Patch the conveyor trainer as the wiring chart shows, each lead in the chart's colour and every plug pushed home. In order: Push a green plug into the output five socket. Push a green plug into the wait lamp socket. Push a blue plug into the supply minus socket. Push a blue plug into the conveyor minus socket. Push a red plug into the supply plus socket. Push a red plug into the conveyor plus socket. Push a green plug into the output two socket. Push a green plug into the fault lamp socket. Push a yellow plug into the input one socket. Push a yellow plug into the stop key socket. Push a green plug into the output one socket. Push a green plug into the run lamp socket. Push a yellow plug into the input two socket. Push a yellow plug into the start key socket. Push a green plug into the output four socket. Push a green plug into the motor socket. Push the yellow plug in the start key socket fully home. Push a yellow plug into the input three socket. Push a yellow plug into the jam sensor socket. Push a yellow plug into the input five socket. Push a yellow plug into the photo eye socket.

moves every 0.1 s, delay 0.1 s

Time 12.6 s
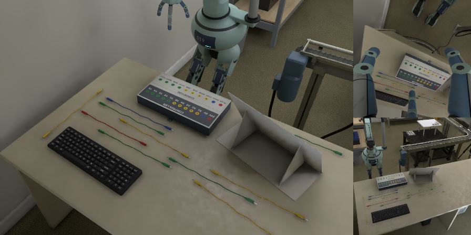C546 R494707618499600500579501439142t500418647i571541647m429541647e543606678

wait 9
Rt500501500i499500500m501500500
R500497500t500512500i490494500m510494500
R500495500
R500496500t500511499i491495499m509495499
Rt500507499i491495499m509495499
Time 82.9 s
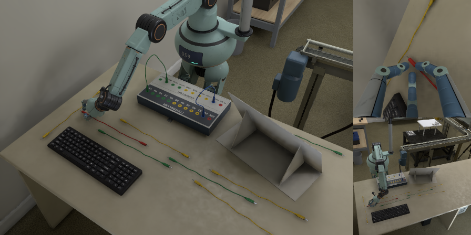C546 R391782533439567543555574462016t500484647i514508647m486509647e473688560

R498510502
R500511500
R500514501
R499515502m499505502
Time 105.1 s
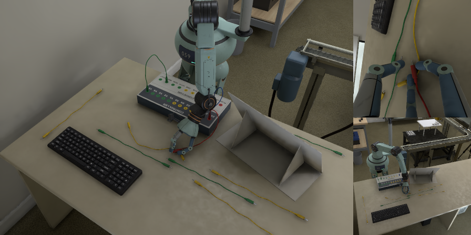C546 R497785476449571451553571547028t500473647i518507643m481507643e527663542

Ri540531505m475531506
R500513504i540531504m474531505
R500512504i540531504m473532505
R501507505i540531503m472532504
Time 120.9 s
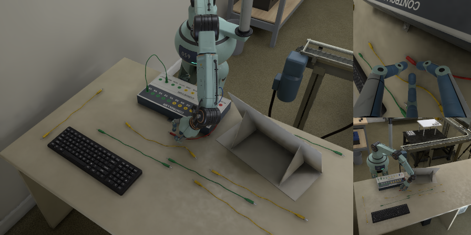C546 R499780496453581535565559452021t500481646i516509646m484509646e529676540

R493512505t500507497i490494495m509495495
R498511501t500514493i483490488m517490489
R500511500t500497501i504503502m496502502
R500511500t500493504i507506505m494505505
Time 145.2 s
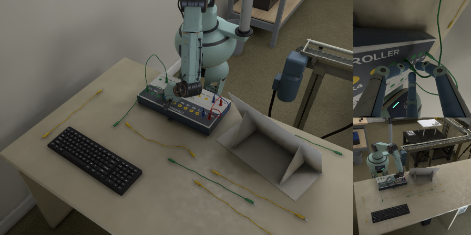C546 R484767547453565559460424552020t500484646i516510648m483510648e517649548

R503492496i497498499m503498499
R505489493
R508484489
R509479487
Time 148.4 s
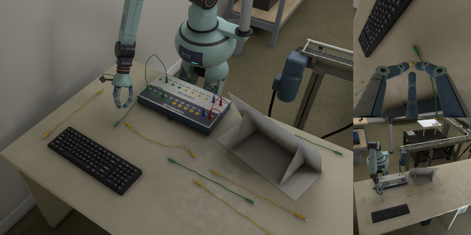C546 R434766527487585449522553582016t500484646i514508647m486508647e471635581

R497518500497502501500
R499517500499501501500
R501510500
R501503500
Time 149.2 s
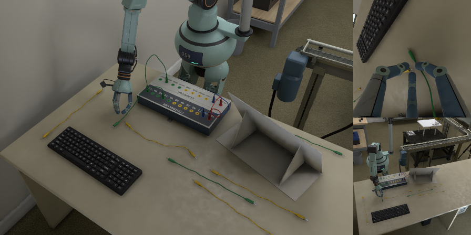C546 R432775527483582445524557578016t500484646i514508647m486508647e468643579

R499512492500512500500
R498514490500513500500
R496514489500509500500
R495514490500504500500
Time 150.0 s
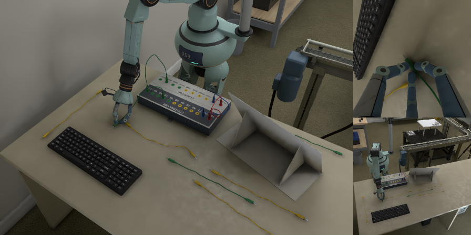C546 R430785521473582449538558572014t500484646i513505646m486505646e469653572

R500513500i501504501
R500514499i502506502
R500513499i503508503m497507503
Rt500501500i504509504m497508504
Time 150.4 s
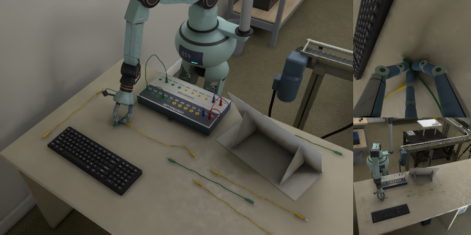C546 R430786521473581448538559572012t500483647i512501643m488501644e468654572

Ri505510505m496510505
Rt500502500i506511505m495511505
Ri506512506m495512506
Ri487498496m513499496
Ri481495488m519495488
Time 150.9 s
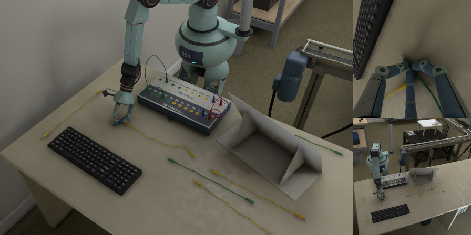C546 R430786521472581448538559571012t500482647i512501644m488501644e468654572

hold
Rt500503500i485495489m516496489
Ri484495489
Rm516497490
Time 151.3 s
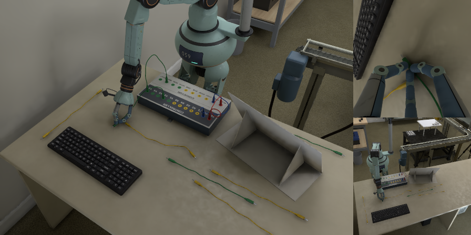C546 R430786521472580447537560571006t500481647i507500642m493498641e468654572

hold
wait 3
R501498501
R503484504502502497500
R505463508497506494500
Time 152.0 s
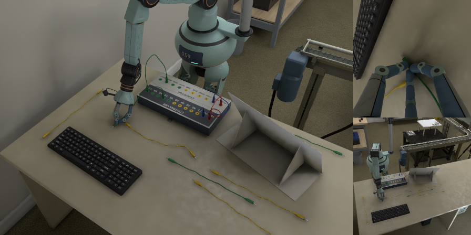C546 R430785522473581448538558571006t500482648i507500641m493498641e468654572

R508448512492510491500
R508446514489513488500
R508451513488515485500
R509455515488515484500
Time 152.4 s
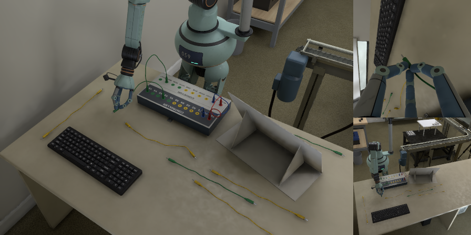C546 R433764527475578442557560556006t500482648i507500641m493498641e472637579

R512460518489515483500t500502500
R514467522491515481500
R516474524492515480500
R517480527493515479500
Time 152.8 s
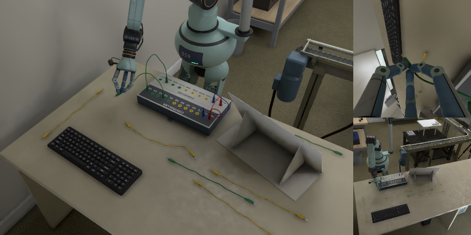C546 R440747536481574435584546528006t500482648i507500641m493498641e478620592

R518486528494515478500
R518491529495515477500
R518495528497515477500
R518498528498515477500
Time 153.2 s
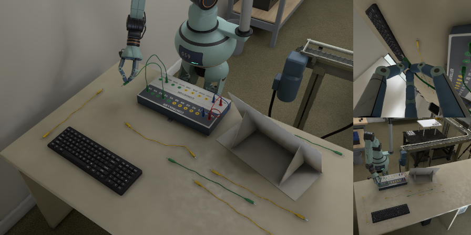C546 R447742547489574433598521507006t500482648i507500641m493498641e479615599

R519500527498514477500
R518501527499514477500
R518501527500515477500
R518501527501515477500
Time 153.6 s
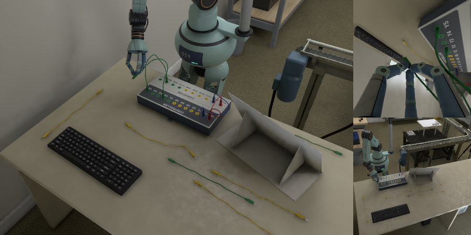C546 R455742559500574433598487485006t500482648i507500641m493498641e478613606

R519502527501515477500
R518503526501514477500
R518505526502515476500
R519507526502514477500
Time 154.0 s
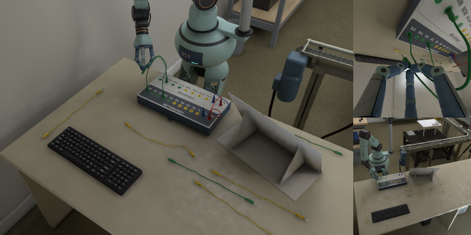C546 R465743572511573433579452461006t500482648i507500641m493498641e475613614

R519510525503514477500
R519515523503513476500
R518521520503512477500
R514525515503509479500
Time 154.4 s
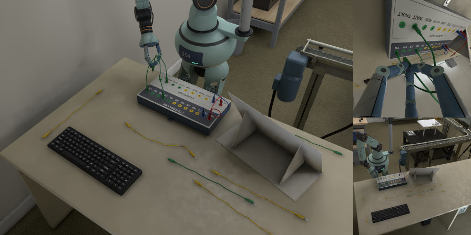C546 R472748581521570432552433447006t500482648i507500641m493498641e469617618

R511525511502506483500
R509522508501503490500
R508517505501501496500
R504509502
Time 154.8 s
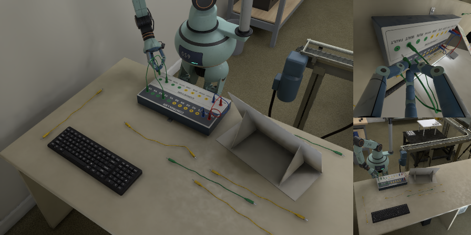C546 R477758585530566431533425442006t500482648i507500641m493498641e457630622

R501503501
hold
R500500500
hold
R500501500500500502500
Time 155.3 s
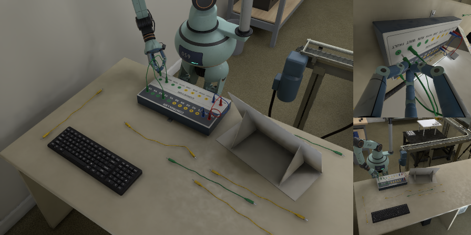C546 R478760586530567432533426442006t500482648i507500641m493498641e455632622

R500502501501500503500
R501504501501500504500
R501505501501500505500
R501504500
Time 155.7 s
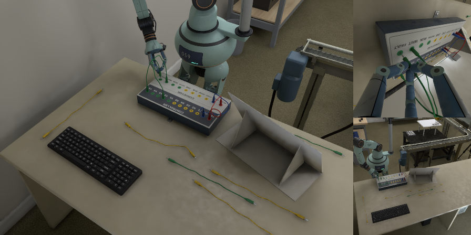C546 R478761586526569432536428441006t500482648i507500641m493498641e455632622

R500503500
R500504500
R500504500
R500503500
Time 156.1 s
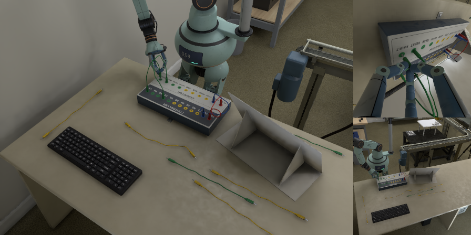C546 R478763586525569433538429441006t500482648i507500641m493498641e454633621

R500504501
R500505501
R500499499
hold
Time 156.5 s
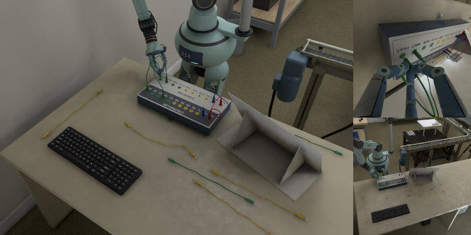C546 R478763586525569433538429441005t500483648i506501641m492499642e454634622

hold
Ri485495490
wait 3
R500498500
R500497500501500500500
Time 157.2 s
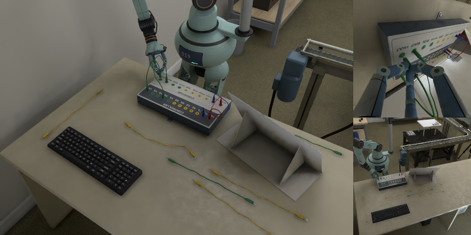C546 R478763586525570433538429441005t500482648i506501641m492498642e454634621

R500498501504500500500
R500500501505500500500
R500502500
R500503500
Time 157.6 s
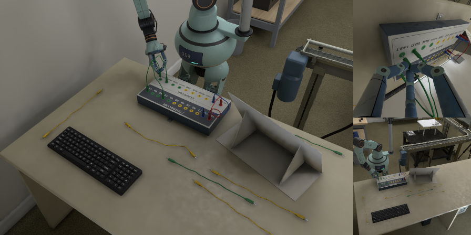C546 R478762586525572436538432438005t500482648i506501641m492498642e456631620

R500504500
R500504500
R500500500
hold
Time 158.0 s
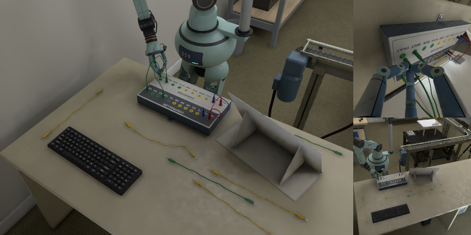C546 R478763586525573436538432437005t500483648i506502641m492499642e455632619

hold
hold
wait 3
R500499500
R500497500
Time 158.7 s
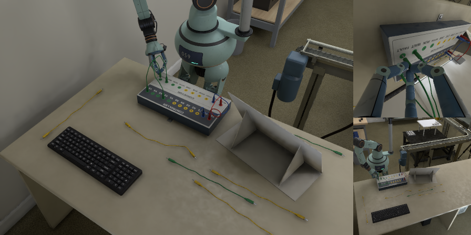C546 R478763586525573436538432437005t500483648i506501641m492499642e456632619

R500498500494500501500
R500501500487500501500
R499503501489500501500
R500503501
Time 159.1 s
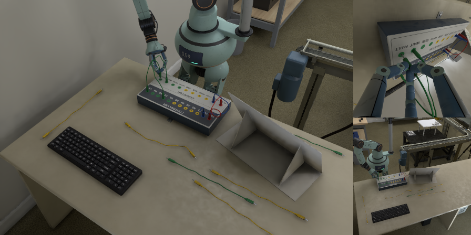C546 R478763586525565428538426445005t500482648i506501641m492498642e451637624

R501503499
R501503499
R500504500
R499505501
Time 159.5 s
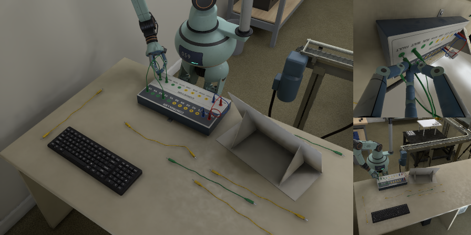C546 R478764586524564427539425446005t500483648i506501641m492499642e450638625

R500504500
R500504500
R500499499
hold
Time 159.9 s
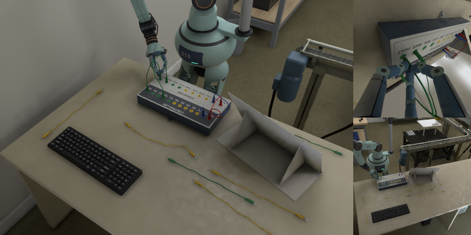C546 R478765586524564427539425447005t500483648i506501641m492499642e450640625

hold
hold
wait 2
R500501500
R500502501
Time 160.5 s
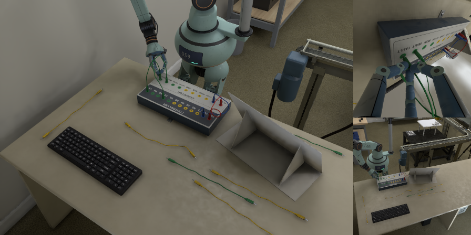C546 R478764586524564427539425446006t500482648i507500641m492498642e450639625

R500504501
R500505501
R500505501
R500506500
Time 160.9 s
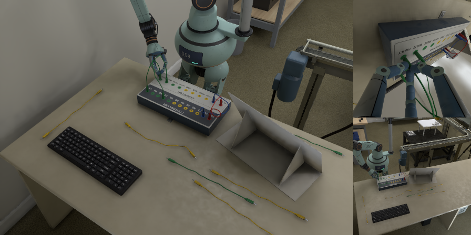C546 R478765586524564427539425447005t500483648i506501641m492499642e449640625

R500507500
R499507500
R499508500m518494488
R499508500
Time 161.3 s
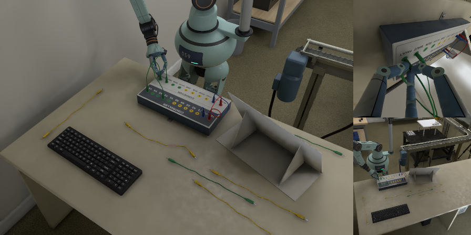C546 R478767587524564427539425447005t500484648i505503641m491501643e448642626

R499506500i487491490
Ri486491490m518494489
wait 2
R499503499501500500500t500500499i511504506m494507504
R499500499i513504507m493508505
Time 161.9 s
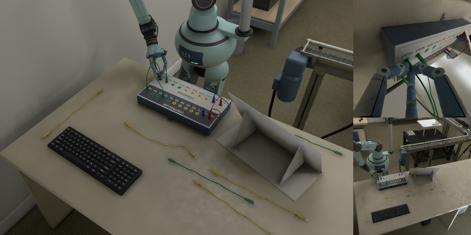C546 R478767587524564427539424447006t500484648i505505641m491502643e448643626

Ri514505507m492509505
R501498499i506503503
R500497500i499500500m499500500
R499495502i497499499m502498499
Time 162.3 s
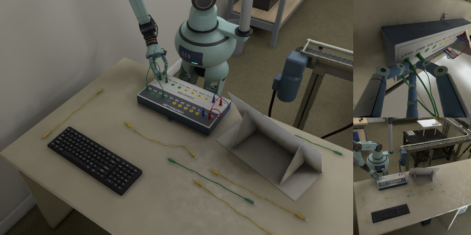C546 R478767587524564427538425447021t500484647i518509648m484511648e448642626

R499493505
R498490508i498499499
R495485513
R494480515500499500500
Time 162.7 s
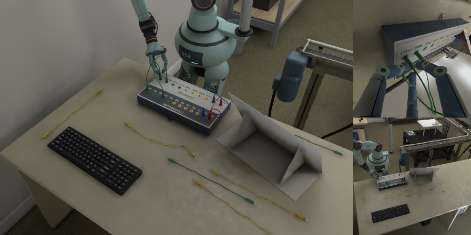C546 R477764589524564427539425446017t500484647i515508647m486509647e450639628

R494480505501496504500
R495482492504491509500
R495482485507486513500
R495481483510483516500
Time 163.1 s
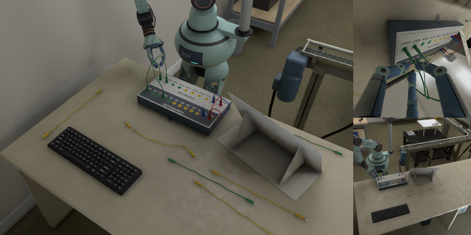C546 R475756591524568431547429447017t500484647i514508647m486509647e458627628

R496482484510483518500
R496483483510483519500
R496486482510483519500
R495487480511482520500
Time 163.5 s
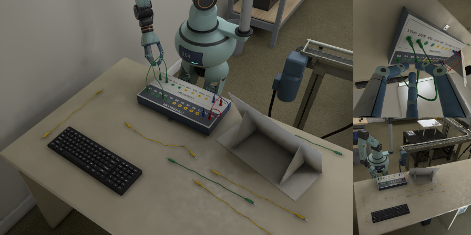C546 R473749584520583448575453454017t500484647i514508647m486509647e476612616

R495490479510483519500
R495492478510483519500
R495493477511483520500
R495494477510484520500
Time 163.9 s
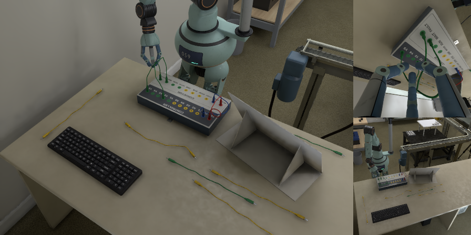C546 R470744576505594465594484471017t500484647i514508647m486509647e492604608

R496496481508488516500
R497497485507491513500
R497498486506492512500
R496499485507491514500
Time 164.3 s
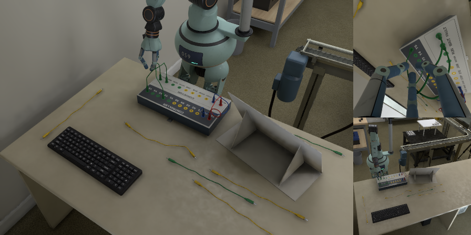C546 R468743568487597477599511490017t500484647i514508647m486509647e501602603

R496499481510489517500
R496498477511487520500
R496499475512487522500
R497500480509490519500
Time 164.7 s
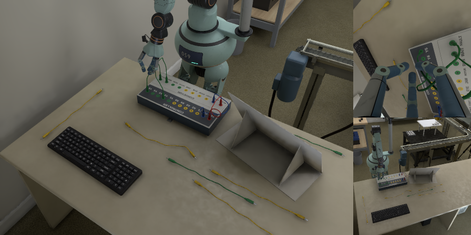C546 R465742559462592488591539512017t500484647i514508647m486509647e506605592

R499500490
hold
R499500501500500500500
R500500500
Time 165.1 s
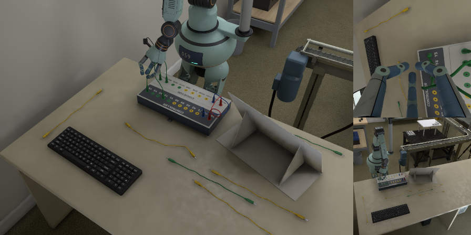C546 R464742555452587490585549520017t500484647i514508647m486509647e508606588

hold
hold
hold
R498501491504495510500
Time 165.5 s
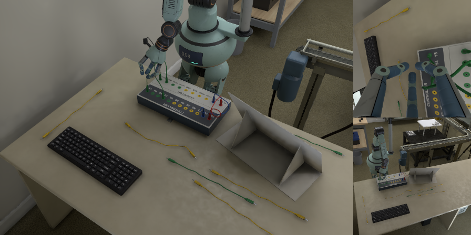C546 R464742555452587491585549521017t500484647i514508647m486509647e508606588

R496502481509490521500
R496503475511490525500
R496502476511491525500
R496502478510492526500
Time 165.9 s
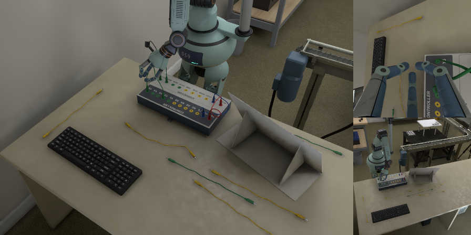C546 R462742548434574493568564535017t500484647i514508647m486509647e510613577

R495503478509493526500
R495504477508496526500
R495504477506500526500
R495505478502507525500
